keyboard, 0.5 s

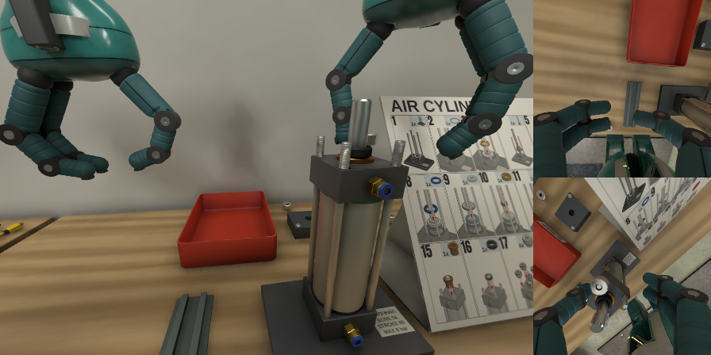R 121 16 189, 0 100 0, 81 1 -59, 68, tips 0 -49 145, 12 36 147, -12 36 147. L -149 57 198, 7 100 3, 98 -8 17, 27, tips 0 22 129, 12 -21 131, -12 -21 130. Base. Head -9 17. Camera 240, 0 30 96, 100 0 0

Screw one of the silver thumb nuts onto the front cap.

R> d19 w8 z37 thumb 0 -8 2 index 0 12 1 middle 0 11 1
